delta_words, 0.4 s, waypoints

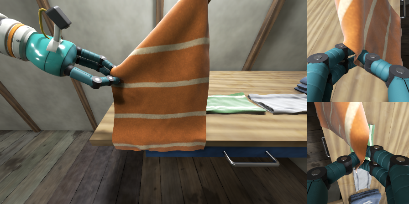R 109 -93 282, 14 96 24, 0 -24 97, 0, tips 0 -4 143, 12 6 145, -12 6 146. L -102 89 260, 79 51 34, 19 33 -93, 0, tips 0 7 145, 12 -3 145, -12 -3 146. Base. Head 0 32. Camera 1068, 0 53 85, 100 0 0

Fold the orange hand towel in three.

R down 26 away 30 tipaway 3t500507497i500493497m500493497 L left 1 down 26 away 25 tipaway 3t500490495i500506497m500510496 B500500500 E500500
